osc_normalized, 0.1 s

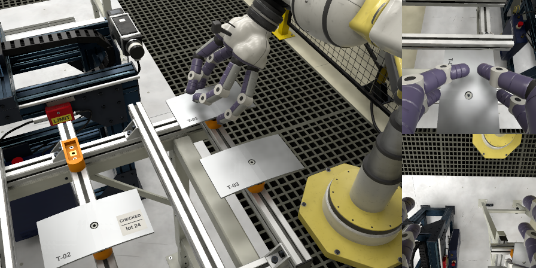R 576 11 237, 0 0 -100, -59 81 0, 202, tips 29 -117 235, 29 116 235, -29 116 235, -29 -116 235. L 712 427 80, 50 34 -80, 56 -83 0, 13, tips 29 27 230, 29 -12 227, -29 -69 234, -29 68 234. Camera 578 1228 783, 12 -68 -72, -98 -18 1

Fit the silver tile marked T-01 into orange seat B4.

[0.000, 0.000, 0.000, 0.000, 0.000, 0.000, -1.00, 0.000, 0.000, 0.000, 0.000, 0.000, 0.000, 0.000, 0.000, 0.000, 0.000, 0.000, 0.000, 0.000, 0.000, 0.000, 0.000, 0.000, 0.000, 0.55, 0.000, 0.119, 0.019, 0.000, -0.144, 0.031, 0.000, -0.092, 0.014, 0.000, 0.096, 0.015]
